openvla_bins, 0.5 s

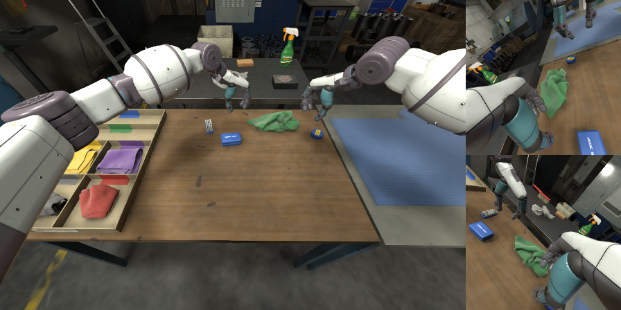R 300 -164 661, 0 64 77, -34 -72 60, 44, tips 21 26 153, 30 90 154, 6 90 154. L 20 -217 781, 0 64 77, -87 38 -32, 46, tips 21 -25 153, 30 -92 155, 5 -91 154. Base. Head 0 50. Camera 1409, 0 -64 -77

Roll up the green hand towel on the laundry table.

128 128 128 128 128 128 95 128 128 128 128 128 128 128 128 128 178 123 165 128 156 161 108 128 129 128 128 127 128 128 127 128 128 128 128 128 128
